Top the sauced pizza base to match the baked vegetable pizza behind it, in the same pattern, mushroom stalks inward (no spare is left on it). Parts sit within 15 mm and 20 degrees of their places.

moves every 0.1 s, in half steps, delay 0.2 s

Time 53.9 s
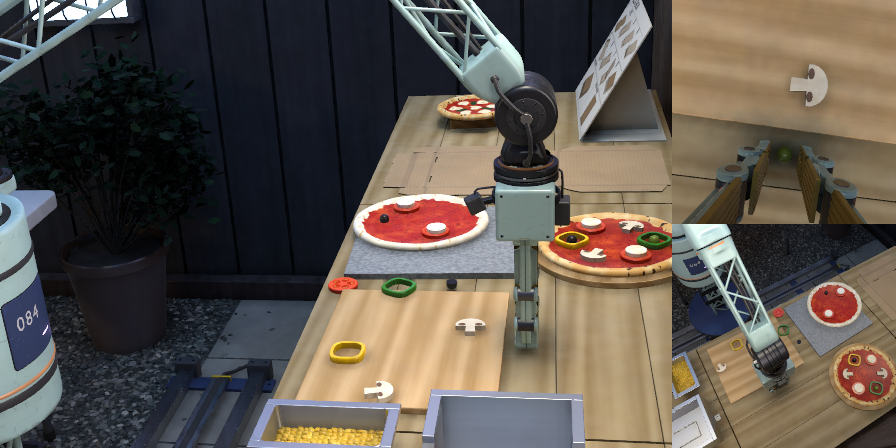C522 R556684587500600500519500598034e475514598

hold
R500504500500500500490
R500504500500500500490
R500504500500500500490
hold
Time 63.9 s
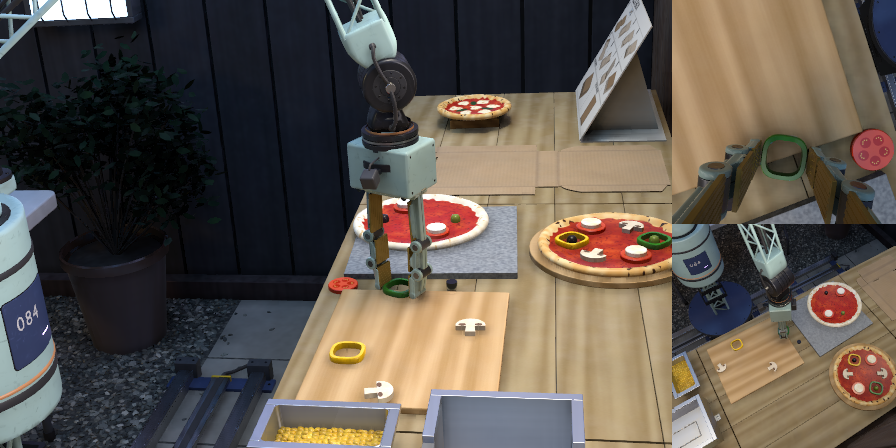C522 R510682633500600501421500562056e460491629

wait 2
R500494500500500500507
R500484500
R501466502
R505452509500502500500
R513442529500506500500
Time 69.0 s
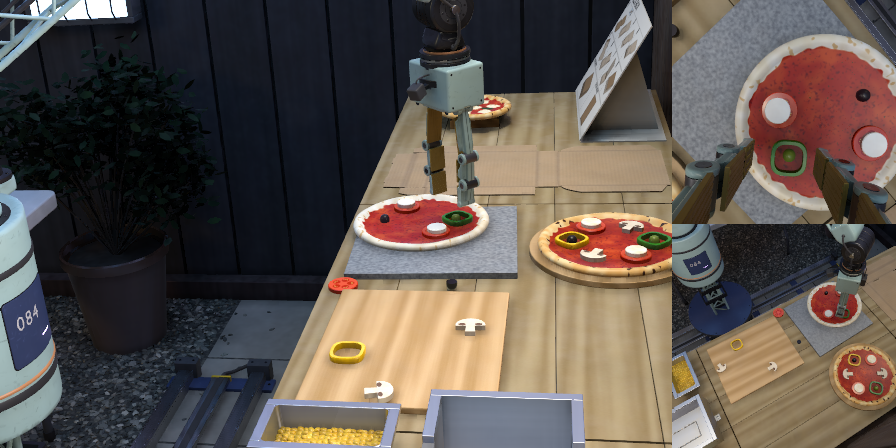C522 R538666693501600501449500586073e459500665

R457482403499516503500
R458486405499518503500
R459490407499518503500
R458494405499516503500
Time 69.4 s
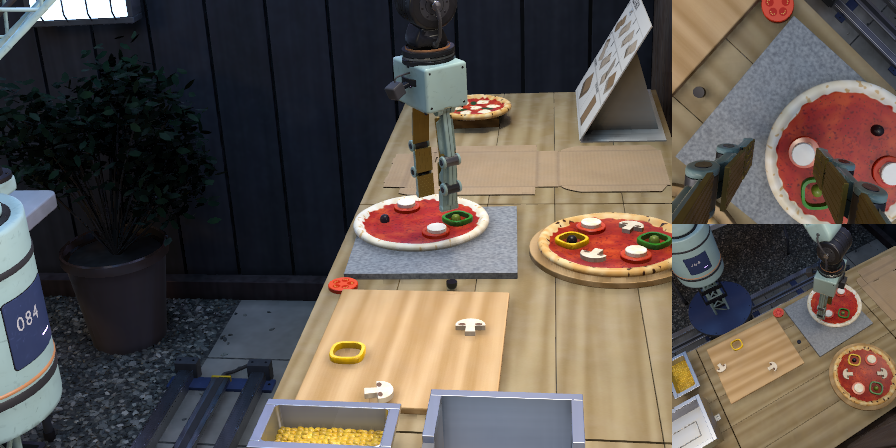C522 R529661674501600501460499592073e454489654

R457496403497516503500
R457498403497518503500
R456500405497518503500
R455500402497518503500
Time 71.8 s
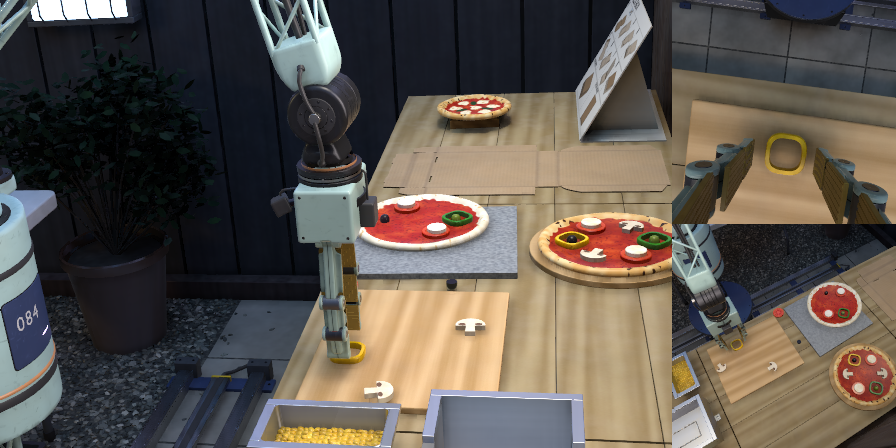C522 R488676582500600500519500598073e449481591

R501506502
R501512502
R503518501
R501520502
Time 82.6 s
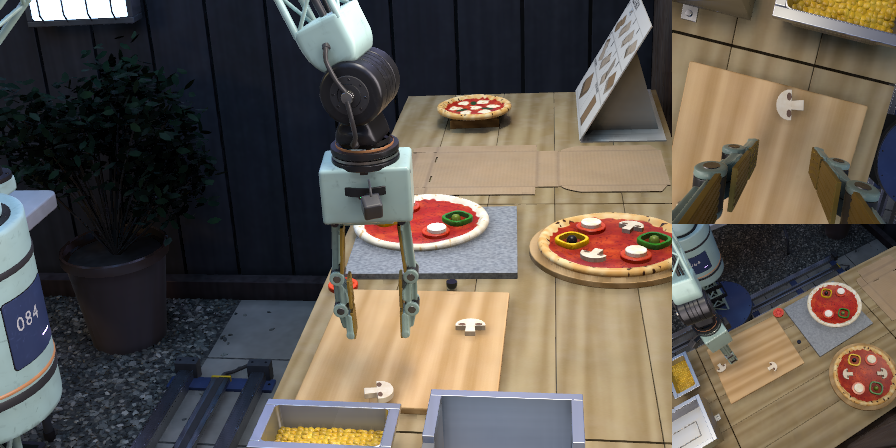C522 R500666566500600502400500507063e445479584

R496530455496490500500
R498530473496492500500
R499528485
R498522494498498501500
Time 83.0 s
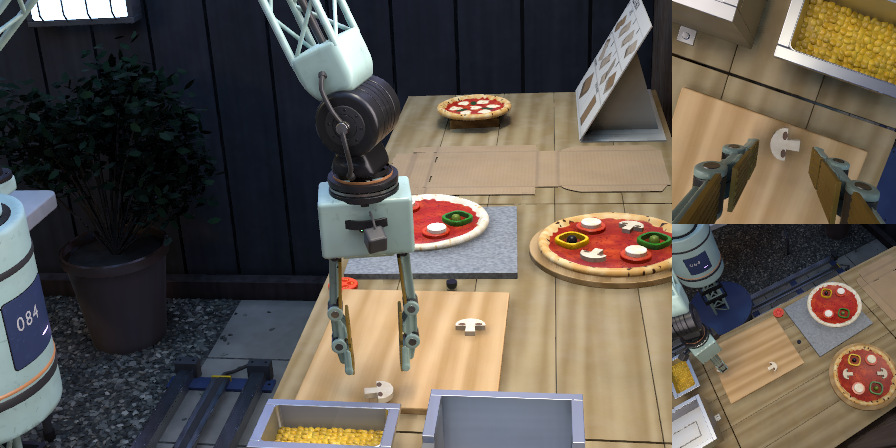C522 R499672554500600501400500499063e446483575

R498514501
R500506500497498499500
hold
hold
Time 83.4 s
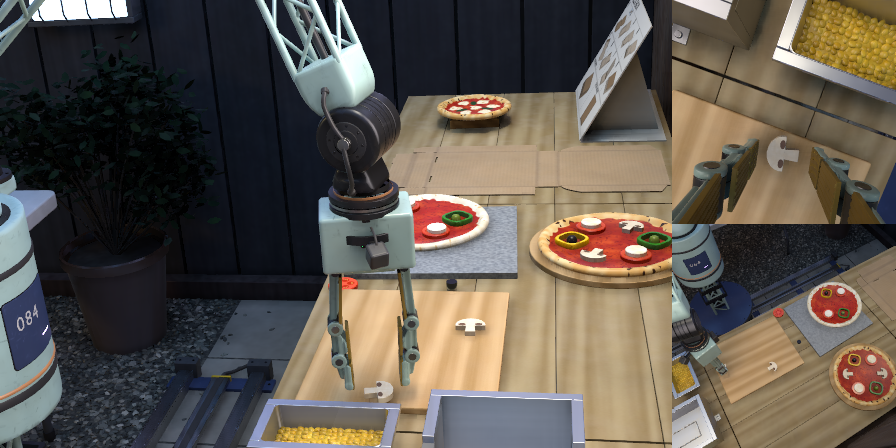C522 R498677553499600501400499497063e449487573

R501506504
R502512506
R501516504
R501518502
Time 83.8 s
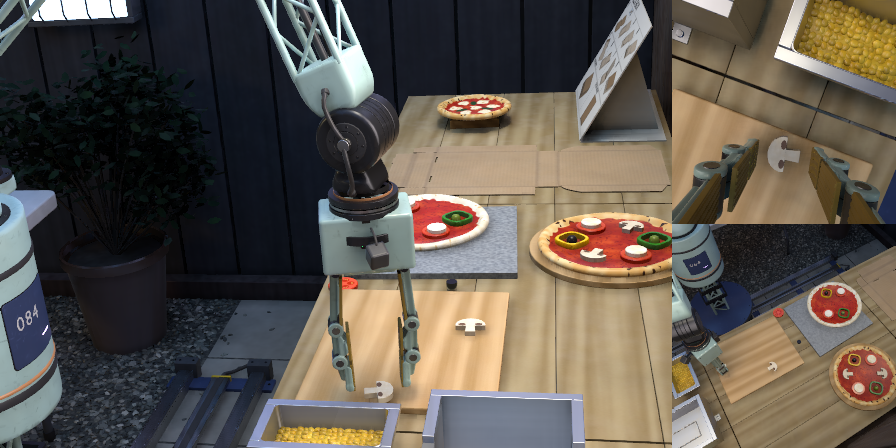C522 R499677553500600500400500497063e449487573

R501518502
R503516501
R500508500
hold
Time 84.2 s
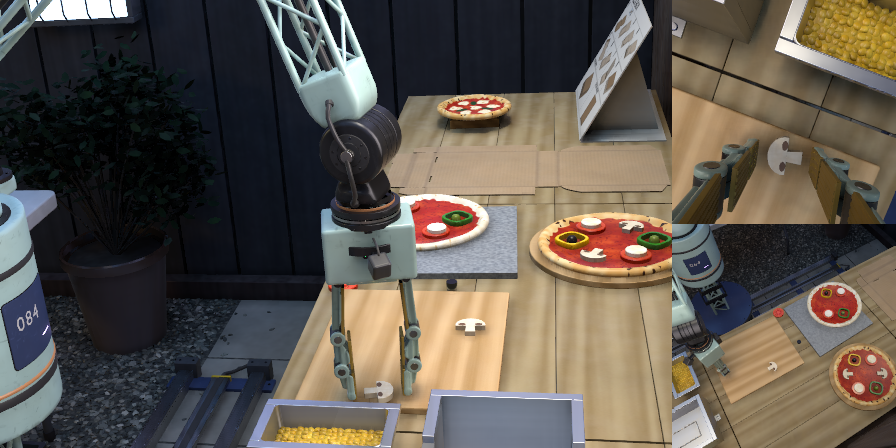C522 R499681554499600500400499497063e452490573

hold
R500500500500500500475
hold
hold
hold
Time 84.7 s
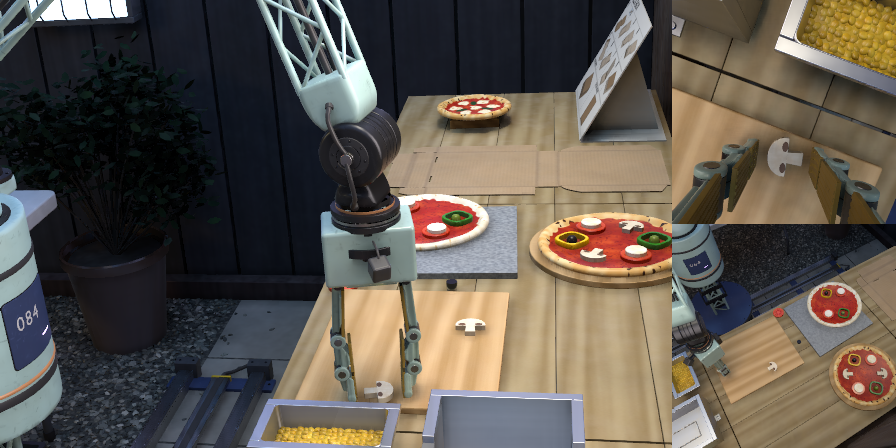C522 R499682554500600500400500497063e452491573

hold
hold
hold
R500500500500500500496
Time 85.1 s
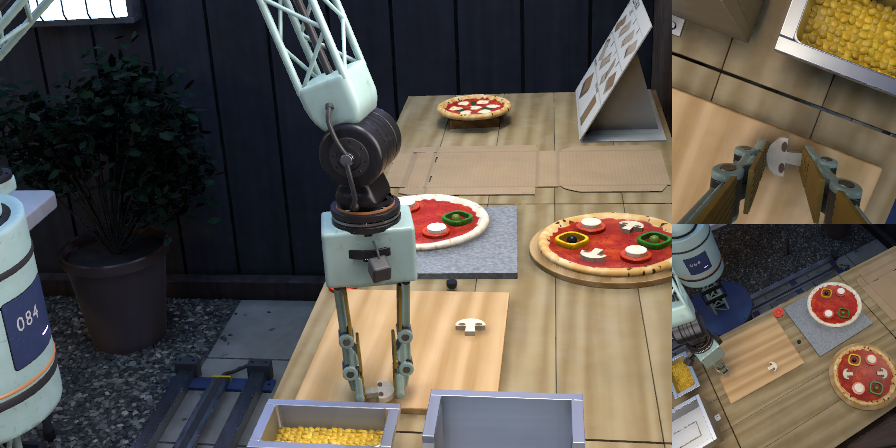C522 R499682554500600500400500497040e452491573

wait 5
R500496500
R500492500
R499484498
R499480498
R499472503500504500500
R502468510501510502500
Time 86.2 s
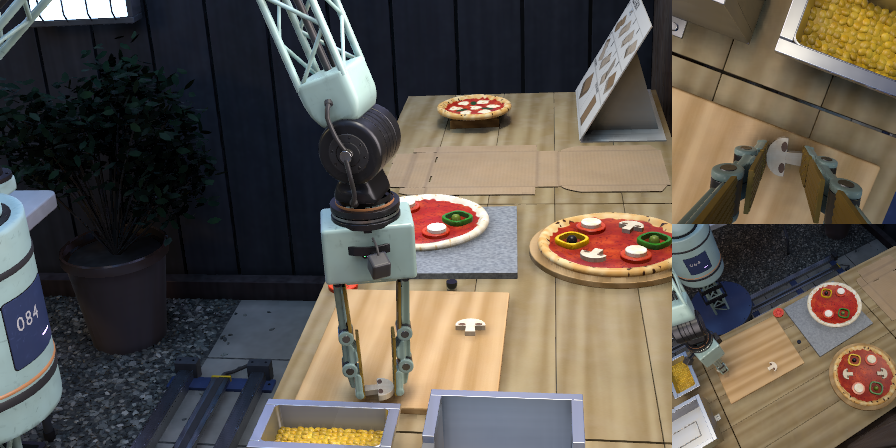C522 R499680554500600500400500497040e451489573

R504462522501516502500
R506462534501522502500
R506466549500526500500
R506470562500530500500
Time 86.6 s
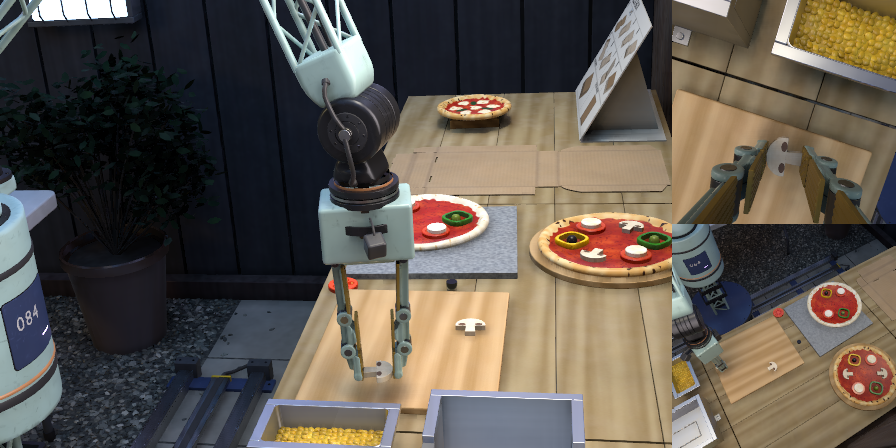C522 R499673556500600500400500504040e448484576

R504474573503534501500
R505476581503536501500
R510482584503536501500
R511484586503538501500
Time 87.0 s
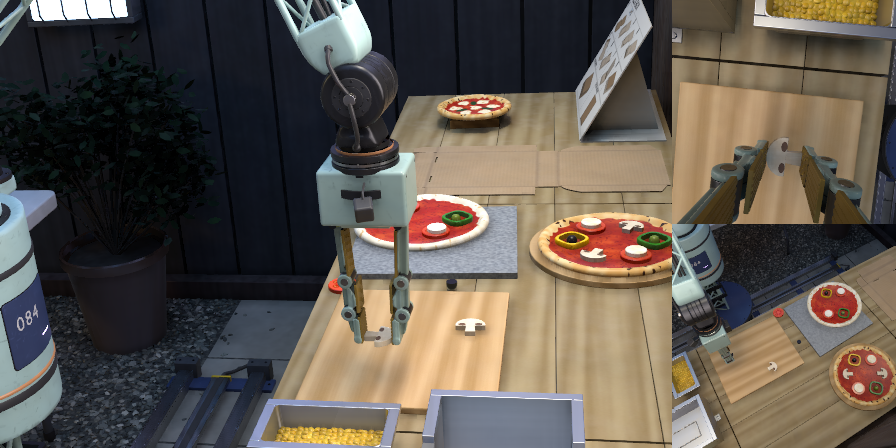C522 R500666569500600499403500526040e445479586

R512490585503538501500
R511490586502538499500
R509492586504538499500
R508492585504538499500
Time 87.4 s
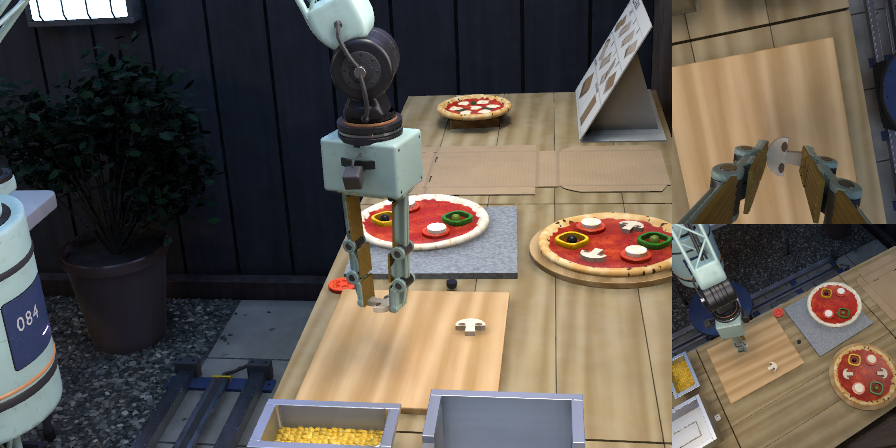C522 R502663587499600499415500552040e445476598

R509492582504538500500
R511490581503536501500
R511494581502536499500
R512498583502538499500
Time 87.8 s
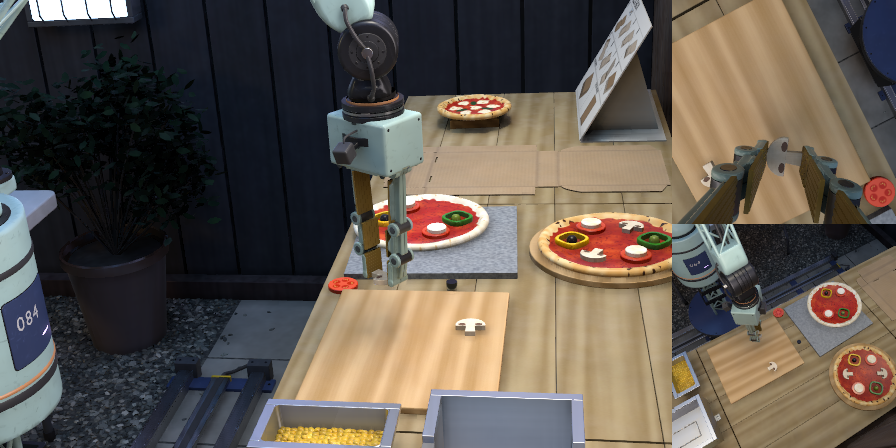C522 R504661605500600499433500574040e445474610

R509500582504538499500
R505500583504538500500
R504502586504538499500
R507504587502538499500
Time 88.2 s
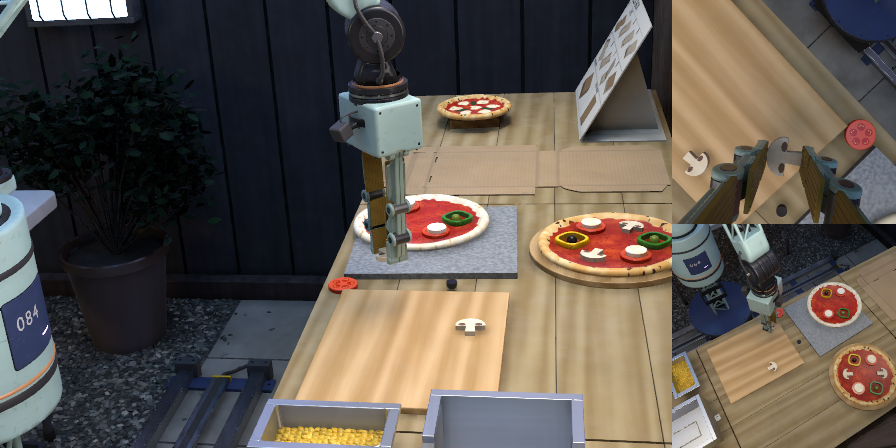C522 R507660623500600499457501590040e446475622

R508506585502536499500
R509506580503536501500
R506506579504538499500
R507506581504538499500
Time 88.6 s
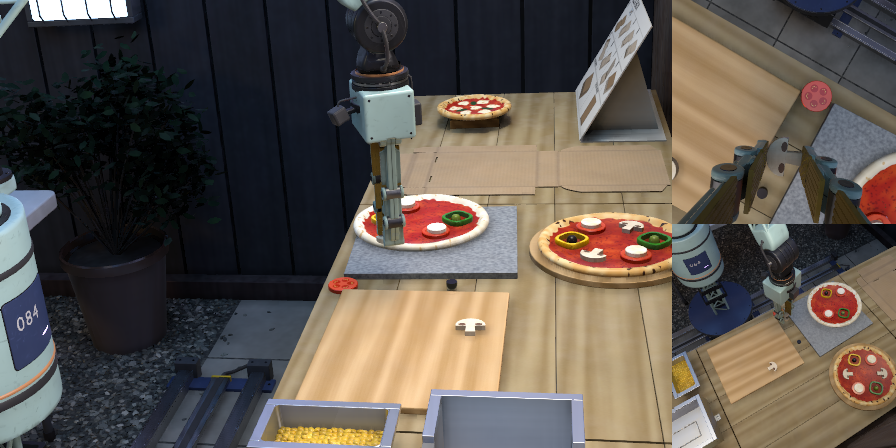C522 R508661641500600499484501599040e446476634

R507506583504538499500
R507508583502538499500
R509510582502536499500
R509512582502536499500
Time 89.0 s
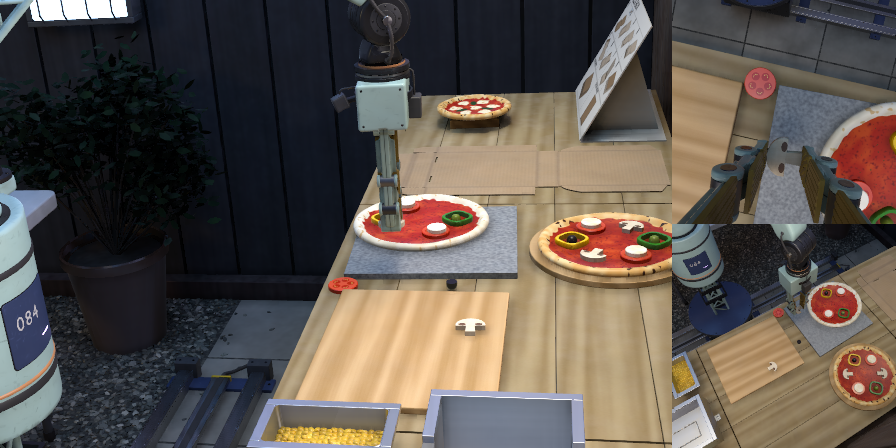C522 R510662659500600499513501599040e447479645

R507516576504534499500
R504518569504532499500
R505520558504528499500
R505526547502524499500
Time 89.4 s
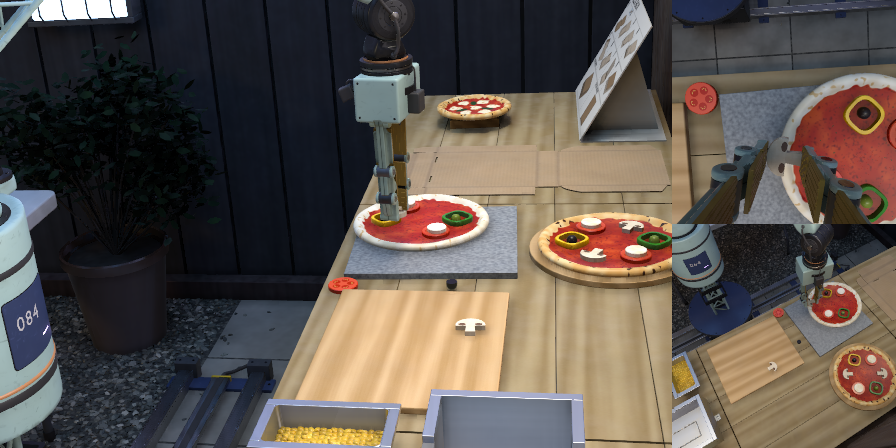C522 R511665676500600499540501592040e448483656

R506530532502520499500
R507532523504518499500
R503530514504514499500
R502526506502510499500
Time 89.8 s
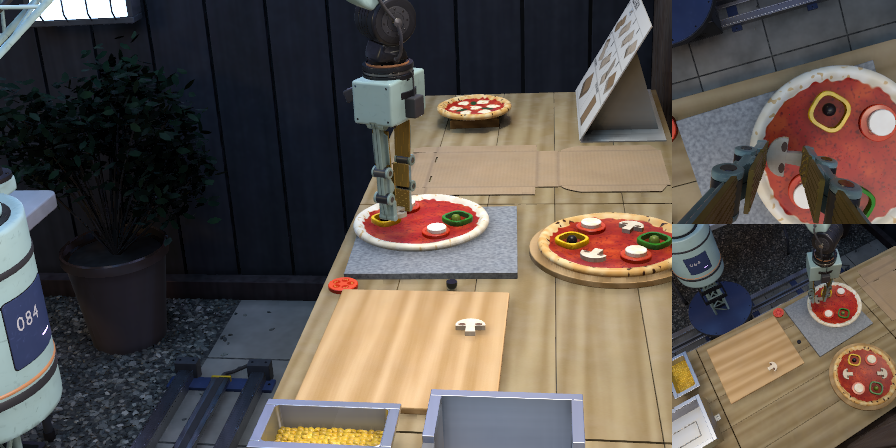C522 R513670686500600499557501582040e451488663

R500516500500508500500
R500512500
R498514501
R501518502501500497500
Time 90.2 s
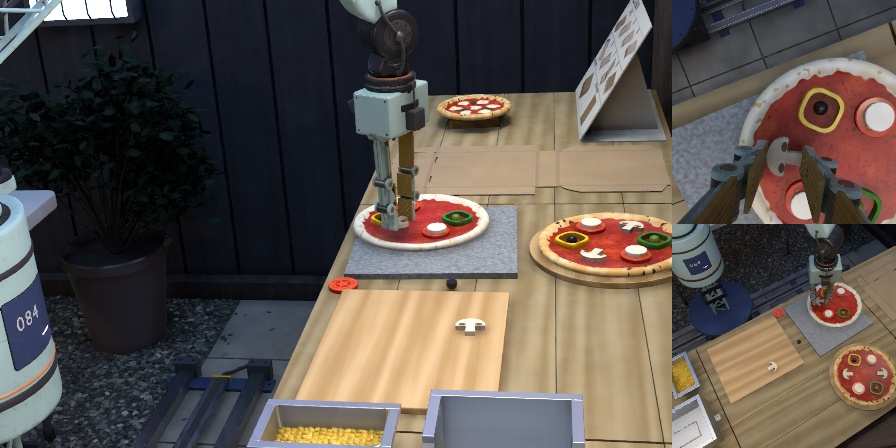C522 R513676688500600500564500577040e453492665

R503518501
R502512499
R500508500500500500500
hold
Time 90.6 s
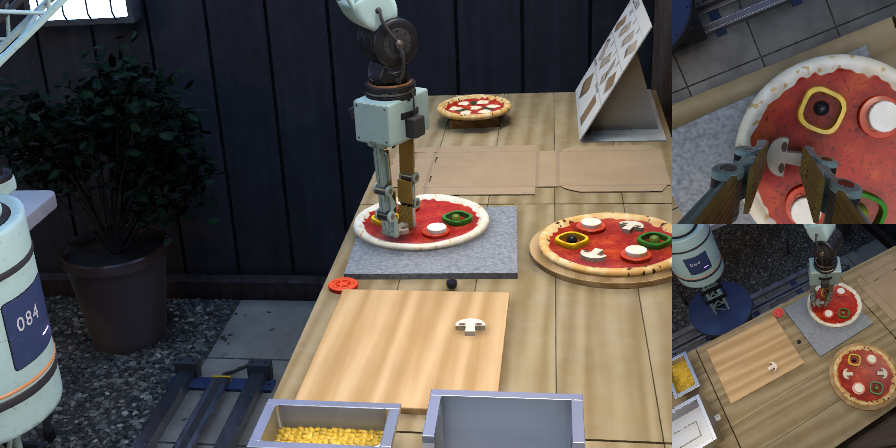C522 R513679688501600500564499577040e455494665

R500500500
hold
R500500500500500500514
R500500500500500500509
hold
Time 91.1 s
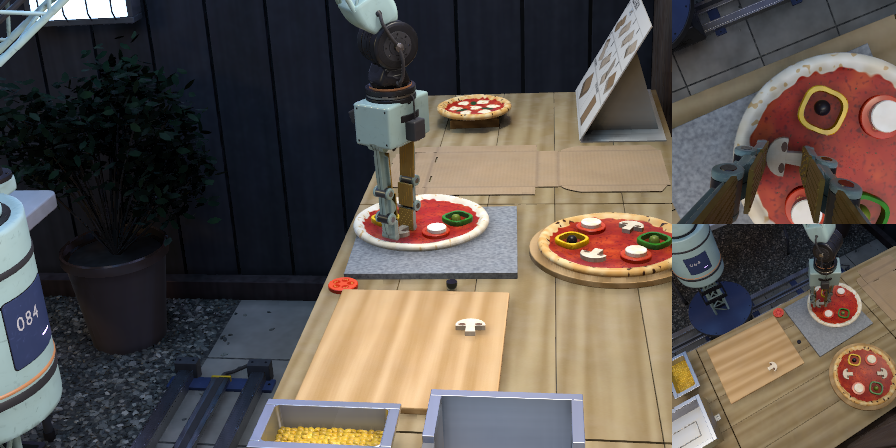C522 R513680688501600500564499577040e455495665

hold
hold
hold
R500494500
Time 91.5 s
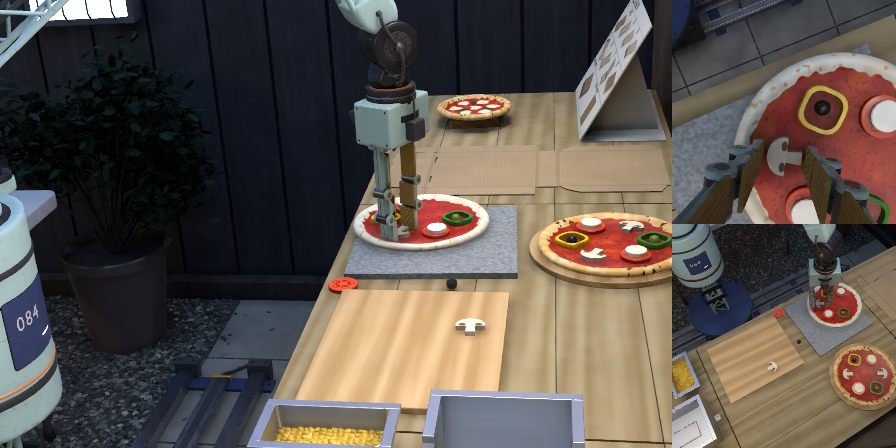C522 R513680688501600500564499577049e455495665

R501484502
R500468500
R500456496500498500511
R503444480500492500500
R509440462500488500500
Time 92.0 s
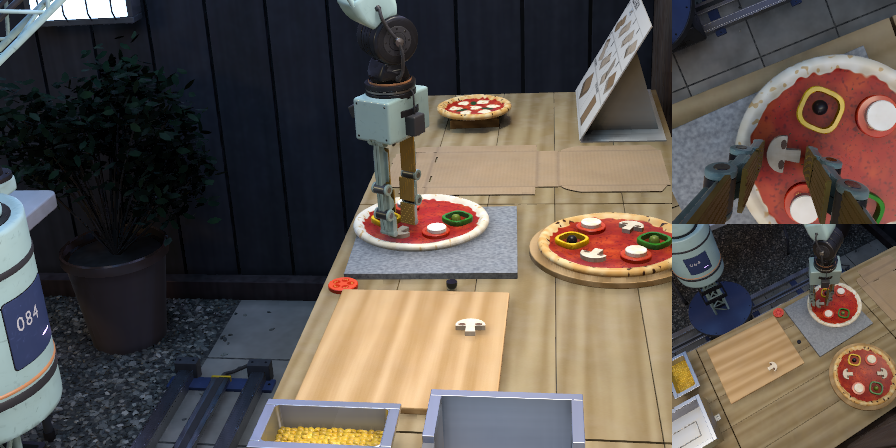C522 R514677688501600500564499577049e454493665

R517440436499486503500
R523448412499486503500
R527466400499486503500
R524480397500484500500
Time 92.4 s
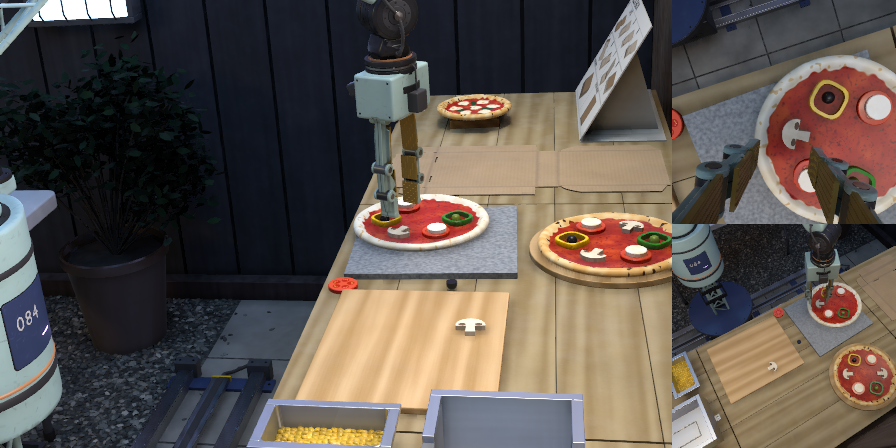C522 R515664680501600500558499582060e449484658

R522492398498484501500
R520496394498484501500
R527502394498484501500
R528508391497486499500
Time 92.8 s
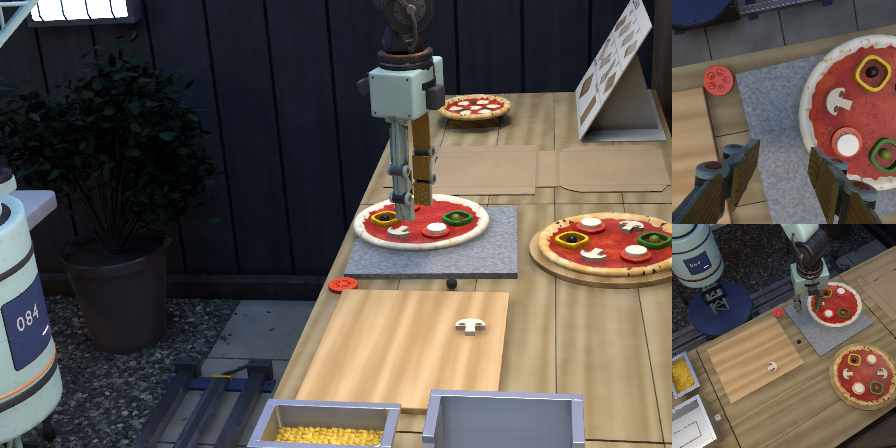C522 R520658659501600501548498588060e449481643

R526512392496486500500
R524514393496484500500
R525518395497484499500
R523524395497486499500
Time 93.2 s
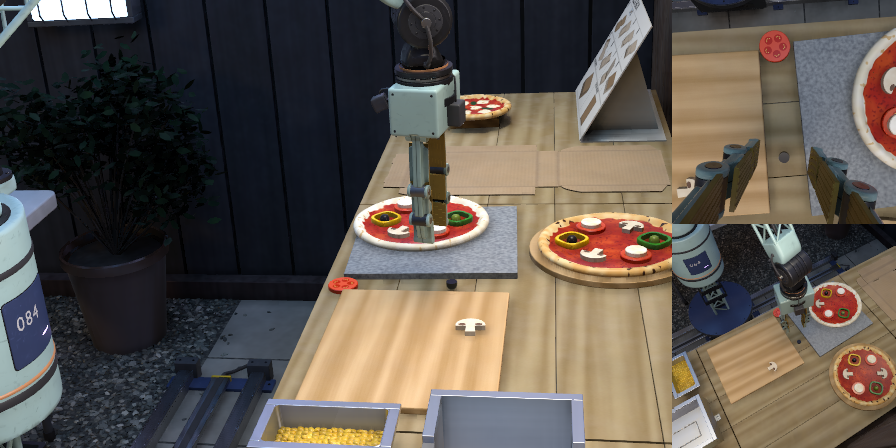C522 R526660636500600502537498593060e453482628

R521528396497486499500
R522530400497484497500
R520530411497486497500
R518534427496488500500
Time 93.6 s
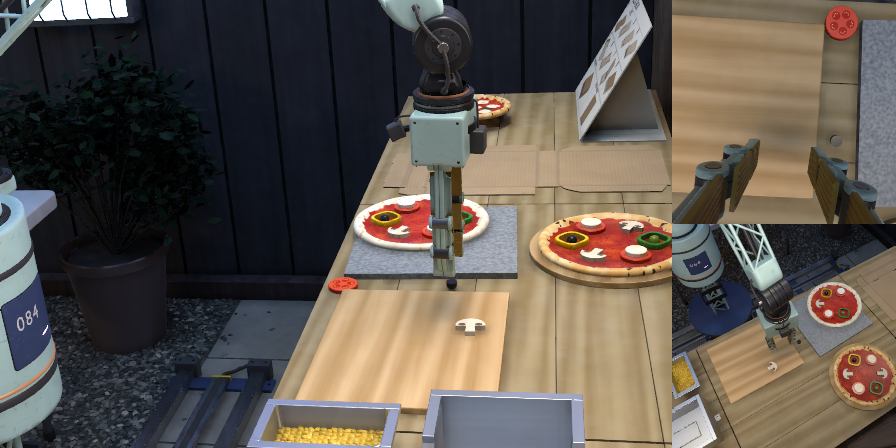C522 R530664613500600502526498597060e458487614

R516536451496490500500
R509538473497492497500
R505530490497496497500
R501520497497498497500
